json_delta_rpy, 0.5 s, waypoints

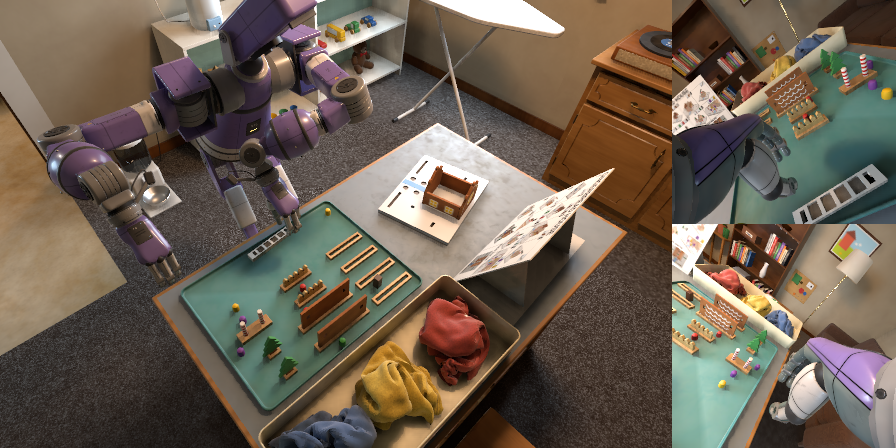R 464 -450 1055, 0 0 -100, 100 10 0, 32, tips 15 23 124, 21 70 126, 4 70 125, -13 71 122. L 411 -126 919, 0 3 -100, -99 -15 0, 32, tips 15 -25 124, 24 -72 125, 6 -71 125, -10 -40 65. Base. Camera 1111 -478 1816, -52 40 -76, 61 79 -1

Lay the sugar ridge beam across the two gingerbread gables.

{"right": {"position": {"x": -0.1, "y": 0.1, "z": -0.6}, "thumb": {"thumb_x": -0.1, "thumb_y": 0.1, "thumb_z": 0.0}, "index": {"index_x": 0.0, "index_y": -0.1, "index_z": 0.0}, "middle": {"middle_x": 0.0, "middle_y": -0.1, "middle_z": 0.0}, "ring": {"ring_x": 0.0, "ring_y": -0.1, "ring_z": 0.0}}, "left": {"position": {"x": -30.3, "y": -43.7, "z": -44.4}, "rotation": {"roll": 0.6, "pitch": 0.1, "yaw": 0.0}, "grip": 0.36, "thumb": {"thumb_x": -0.1, "thumb_y": 2.3, "thumb_z": 0.4}, "index": {"index_x": 0.0, "index_y": 0.1, "index_z": 0.0}, "middle": {"middle_x": 0.0, "middle_y": -1.0, "middle_z": 0.6}, "ring": {"ring_x": 0.0, "ring_y": 0.0, "ring_z": 1.7}}, "base": {"forward": 0.0, "left": 0.1, "turn_left": 0.0}}
